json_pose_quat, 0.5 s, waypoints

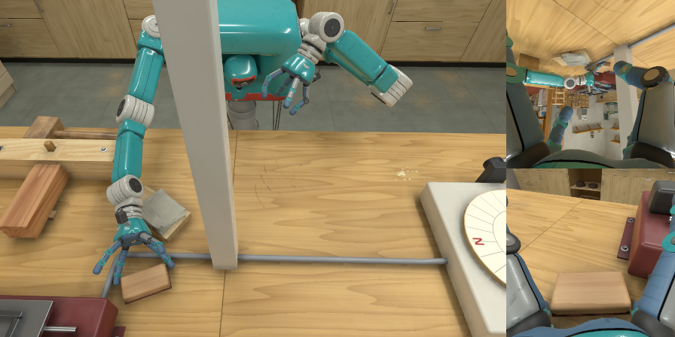R 824 -189 929, 92 34 -22, 11 -72 -69, 126, tips 0 -95 107, 95 0 109, 0 95 109, -95 0 109. L 432 131 1113, 46 -50 -73, 19 86 -47, 72, tips 0 43 123, 96 0 108, 0 -42 123, -92 0 112. Camera 1118 84 1642, -65 -2 -76, -3 100 0
{"right": {"position": [0.824, -0.189, 0.929], "rotation": [0.338, -0.762, 0.165, -0.528], "gripper": 0.126, "thumb": [0.000, -0.095, 0.107], "index": [0.095, 0.000, 0.109], "middle": [0.000, 0.095, 0.109], "ring": [-0.095, 0.000, 0.109]}, "left": {"position": [0.432, 0.131, 1.113], "rotation": [0.256, 0.028, 0.930, -0.263], "gripper": 0.072, "thumb": [0.000, 0.043, 0.123], "index": [0.096, 0.000, 0.108], "middle": [0.000, -0.042, 0.123], "ring": [-0.092, 0.000, 0.112]}}

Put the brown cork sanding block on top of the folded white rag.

{"right": {"position": [0.827, -0.189, 0.928], "rotation": [0.342, -0.759, 0.166, -0.529], "index": [0.095, 0.000, 0.108], "middle": [0.000, 0.096, 0.108], "ring": [-0.095, 0.000, 0.108]}, "left": {"middle": [0.000, -0.043, 0.123], "ring": [-0.096, 0.000, 0.109]}}
